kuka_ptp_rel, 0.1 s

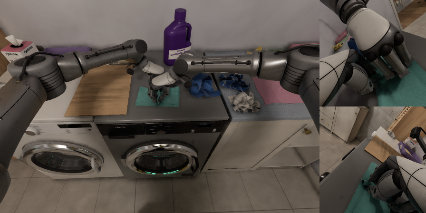R joints 78 40 -84 92 106 -39 -33, 641 6 15, 1 6 -100, 1 100 6, 1, tips 18 45 132, 24 62 134, 7 62 134, -11 60 131. L joints 75 31 -72 68 112 -54 -52, 721 6 15, 1 -6 -100, 1 100 -6, 1, tips 18 -45 132, 25 -63 134, 7 -62 134, -11 -60 131. Torso joints 703. Base. Head 0 49. Camera 133 0 549, 66 0 -75, 0 -100 0

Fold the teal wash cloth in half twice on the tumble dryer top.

R: PTP_REL {A1 0.14, A2 0.07, A3 -0.06, A4 0.27, A5 -0.12, A6 0.07, A7 0.32}
R: GRIP(0.0)
R: SET_thumb({thumb_x 0.0, thumb_y 0.1, thumb_z -0.9})
L: PTP_REL {A1 0.04, A2 0.17, A3 -0.04, A4 0.35, A5 -0.04, A6 0.07, A7 0.22}
L: GRIP(0.0)
